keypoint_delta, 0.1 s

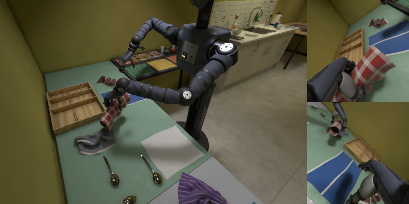R -191 520 1095, -1 100 0, -72 -1 -69, 96, tips 15 -12 123, 21 106 124, 4 107 125, -13 107 122, -28 105 102. L -221 585 709, 0 100 0, 84 0 -55, 44, tips 19 -13 124, 21 -74 126, 4 -72 125, -13 -72 122, -28 -68 109. Base. Camera 732, 1 61 79, 100 -2 0

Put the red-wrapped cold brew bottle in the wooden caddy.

R500500502501501499501501500t501500500i500501500m500500500r500501500l500500500 L506499489487501509511501491t499461489i500521495m501510497r500505499l500501501 B500500489
